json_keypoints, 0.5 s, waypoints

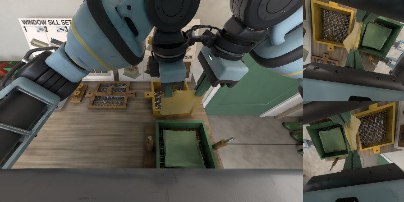R 417 -141 206, -1 10 -99, 100 4 0, 4. L 413 -49 205, 0 -10 -99, -100 -4 0, 3. Base. Head 0 54. Camera 204 0 448, 59 0 -81, 0 -100 0
{"right": {"points": [418.2, -153.5, 325.3, 405.4, -141.6, 206.0, 429.1, -140.6, 205.9]}, "left": {"points": [413.3, -37.0, 324.4, 402.1, -49.8, 205.1, 424.8, -48.9, 205.0]}, "base": [0.0, 0.0, 0.000], "head": [0.001, 0.942]}

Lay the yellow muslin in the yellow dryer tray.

{"right": {"points": [465.0, -152.3, 229.5, 463.8, -139.8, 109.5, 488.9, -138.5, 112.1]}, "left": {"points": [458.9, -32.4, 228.6, 462.7, -45.0, 108.9, 482.6, -44.0, 111.1]}, "base": [-0.1, 0.0, 0.000]}
